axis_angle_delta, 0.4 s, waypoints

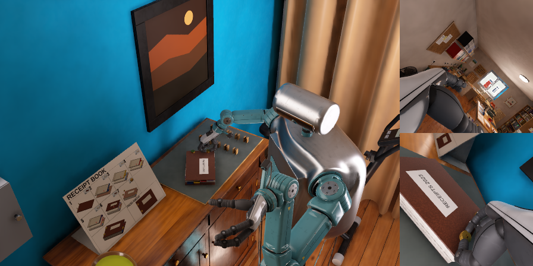R 267 -536 44, -1 0 -100, 100 -7 -1, 7, tips 17 32 106, 18 62 107, 6 44 63. L 465 407 611, 99 -11 0, -11 -99 0, 96, tips 15 12 123, 21 -106 124, 4 -106 125. Base. Camera 621 1024 1339, -16 -79 -59, -97 22 -3

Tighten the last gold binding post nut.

right position: -0.1 0.1 -0.1; rotation: -0.01 -0.01 -1.00 47.4; gripper: 0.0; thumb: 0.1 0.5 -0.2; index: 0.1 -0.8 -0.3; middle: 0.0 0.0 0.0
left position: 0.0 0.1 0.0
base: 0.0 0.0 0.0
